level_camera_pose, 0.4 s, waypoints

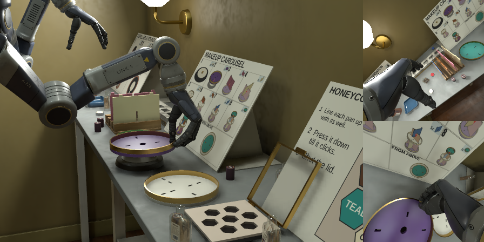R -14 358 1168, -39 92 -2, 92 39 2, 0, tips 15 40 124, 21 54 125, 4 53 125, -13 48 121, -27 50 109. L -323 158 1611, 0 100 0, -98 0 -22, 96, tips 15 12 123, 21 -106 124, 4 -106 125, -13 -107 122, -28 -104 102. Base. Camera 431, 0 25 97, 100 0 0
R496590542461592498592539502000t500500500i500500500m500500500r500500500l500500500 L419540653500600500402500478096t500500500i500500500m500500500r500500500l500500500 B500500500

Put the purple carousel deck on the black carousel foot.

R494594546460592499592540501000t501516493i499490496m500494497
